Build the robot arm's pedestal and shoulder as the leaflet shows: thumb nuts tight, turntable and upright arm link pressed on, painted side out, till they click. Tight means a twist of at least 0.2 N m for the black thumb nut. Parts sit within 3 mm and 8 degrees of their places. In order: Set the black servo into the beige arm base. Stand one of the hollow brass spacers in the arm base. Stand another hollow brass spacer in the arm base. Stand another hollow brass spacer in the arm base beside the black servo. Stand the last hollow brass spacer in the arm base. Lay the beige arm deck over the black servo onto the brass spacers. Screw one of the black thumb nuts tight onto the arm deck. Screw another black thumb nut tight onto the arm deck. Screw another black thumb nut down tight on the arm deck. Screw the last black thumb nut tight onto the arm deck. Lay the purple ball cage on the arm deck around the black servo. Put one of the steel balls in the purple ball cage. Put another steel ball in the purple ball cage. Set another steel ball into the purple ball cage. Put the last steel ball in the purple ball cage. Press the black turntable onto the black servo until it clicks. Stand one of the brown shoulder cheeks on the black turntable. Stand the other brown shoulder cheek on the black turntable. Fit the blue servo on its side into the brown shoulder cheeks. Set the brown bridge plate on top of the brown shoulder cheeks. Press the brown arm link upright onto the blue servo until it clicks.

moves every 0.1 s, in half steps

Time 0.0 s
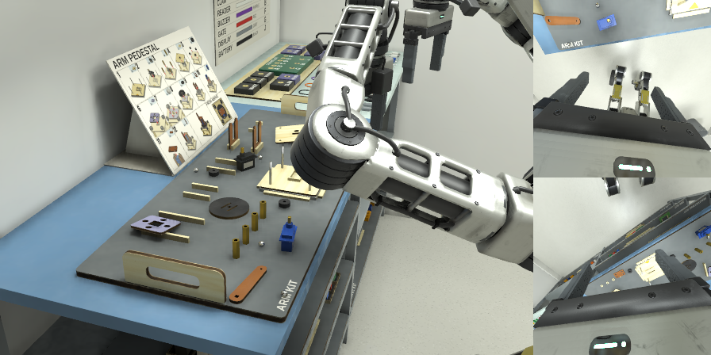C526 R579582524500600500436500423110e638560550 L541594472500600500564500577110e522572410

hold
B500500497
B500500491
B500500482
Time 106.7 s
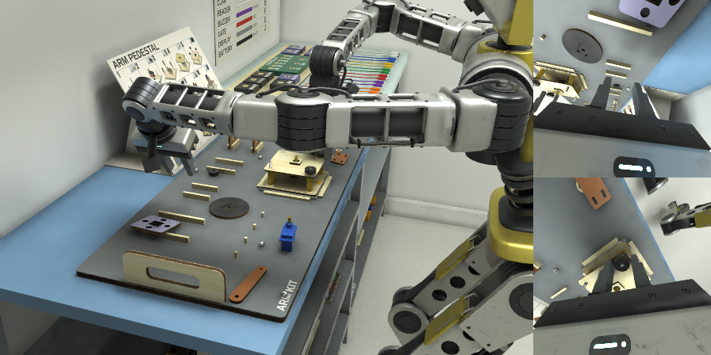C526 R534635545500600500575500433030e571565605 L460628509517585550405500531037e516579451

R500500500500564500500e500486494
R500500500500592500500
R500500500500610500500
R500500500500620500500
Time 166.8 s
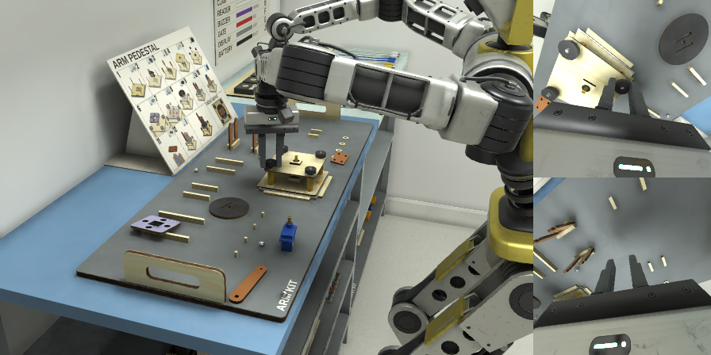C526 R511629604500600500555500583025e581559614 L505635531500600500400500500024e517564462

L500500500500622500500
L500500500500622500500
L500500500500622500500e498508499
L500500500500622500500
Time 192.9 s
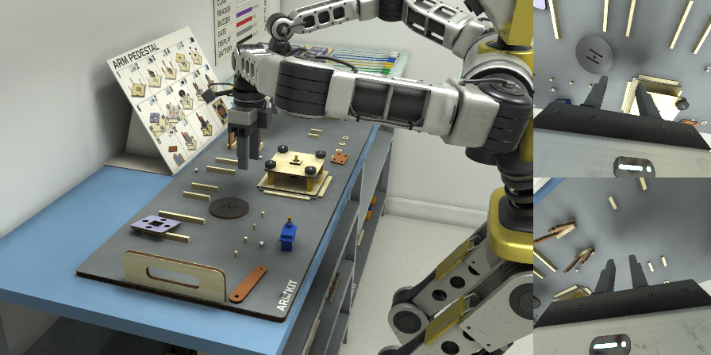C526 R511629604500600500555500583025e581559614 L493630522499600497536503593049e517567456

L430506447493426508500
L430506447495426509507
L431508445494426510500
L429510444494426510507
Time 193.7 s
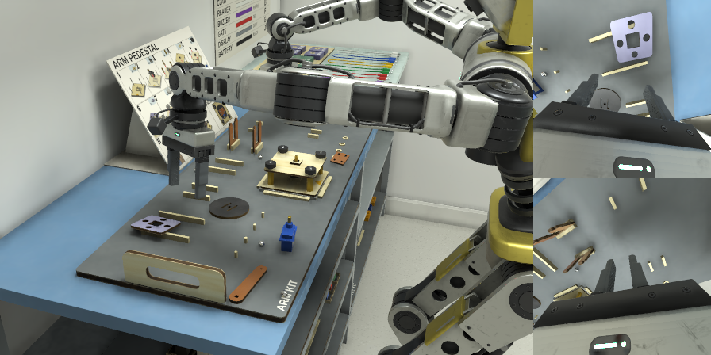C526 R511629604500600500555500583025e581559614 L461634497494599485428506569085e516571455

L437522451495436515500
L443526456497448513500
L458524466501468508500
L473520479500484506500
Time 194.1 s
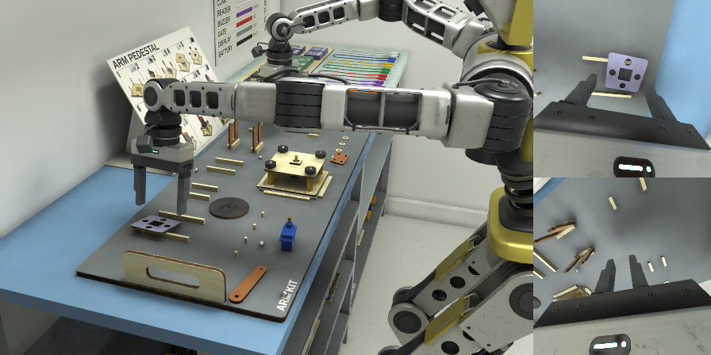C526 R511629604500600500555500583025e581559614 L451640489493598481409501541084e516576461

L487512491
hold
hold
hold
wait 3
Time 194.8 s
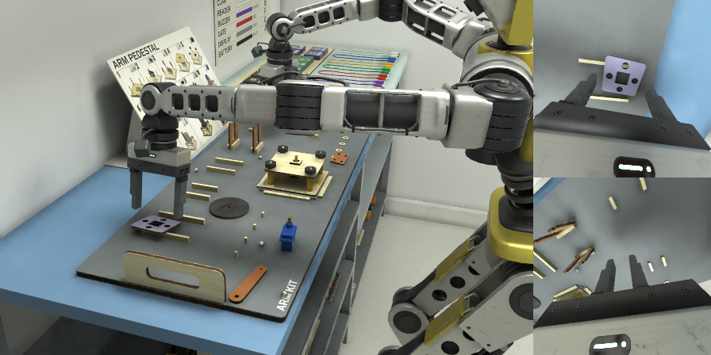C526 R511629604500600500555500583025e581559614 L450641488492598481409501541084e516577463

L498512496
L495524493498498499500
L495530493
L498526496
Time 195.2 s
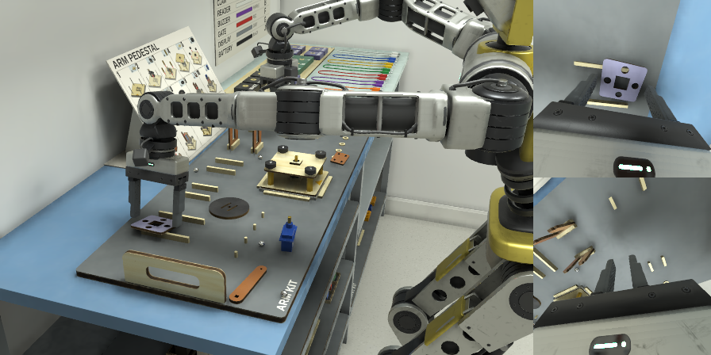C526 R511629604500600500555500583025e581559614 L449645487493598480408501540084e516580465

L500518497
L500506497500500500473
hold
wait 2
L500498500
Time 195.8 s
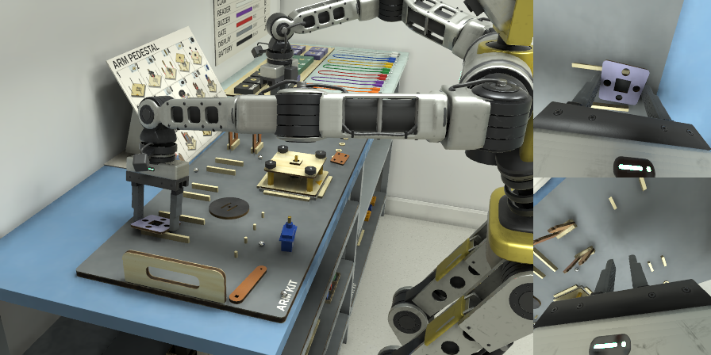C526 R511629604500600500555500583025e581559614 L449647487493598480408501540071e516581465

L502488501
L506474505
L522456517501500498500
L542446531504498498500
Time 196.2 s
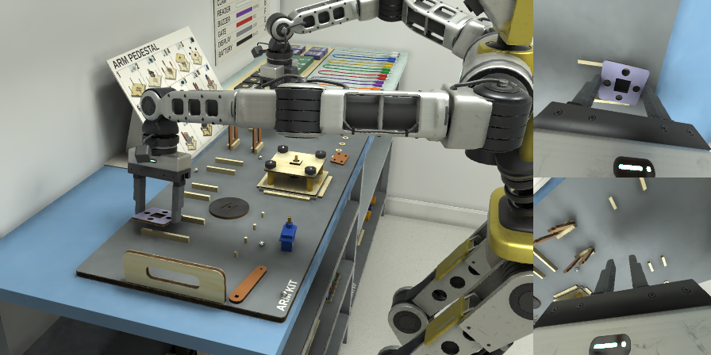C526 R511629604500600500555500583025e581559614 L451642488493598480408502540071e516578462

L566442546507498498500e501442456
L585446560507496498500e504444464
L599456569508496497500
L602466575510496495500
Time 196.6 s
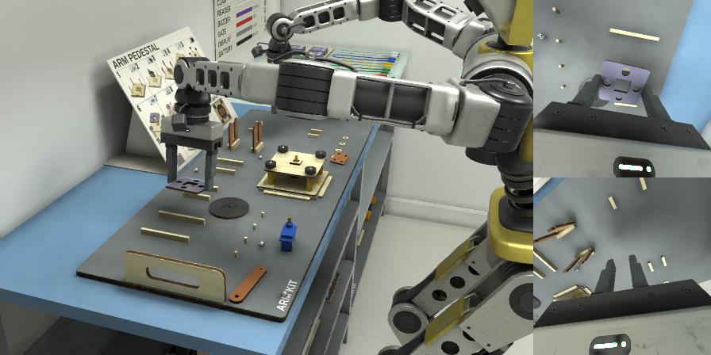C526 R511629604500600500555500583025e581559614 L468630500494599485407500538071e517567453

L602474575510496495500
L603480576510494495500
L605488577510496495500
L605492577510496495500
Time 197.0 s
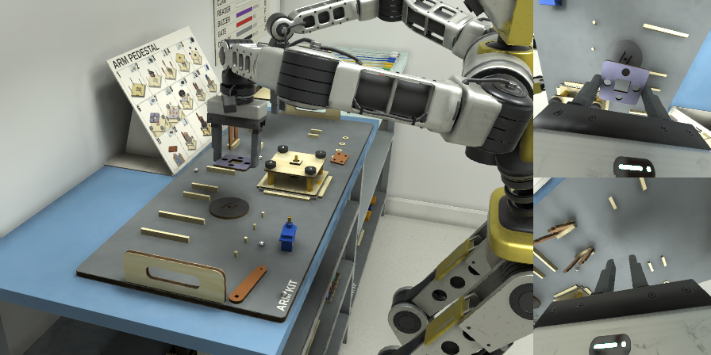C526 R511629604500600500555500583025e581559614 L490626516497600492406500535071e517563454

L605500577510496495500
L603506576510496498500
L594516568508496497500
L579524558505498497500e503502542
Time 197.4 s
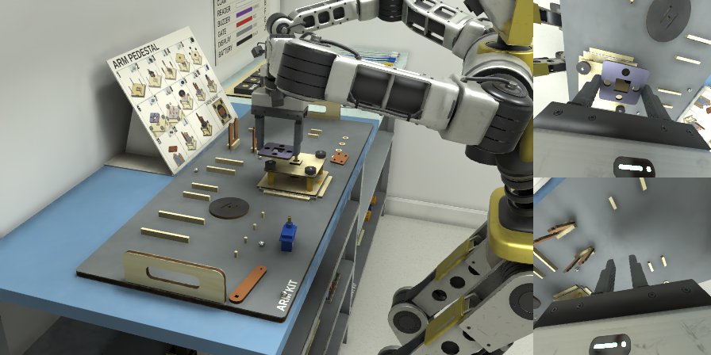C526 R511629604500600500555500583025e581559614 L511627532499600498405499532071e518562462

L554526539
L530522521503500500500
L512514508
hold
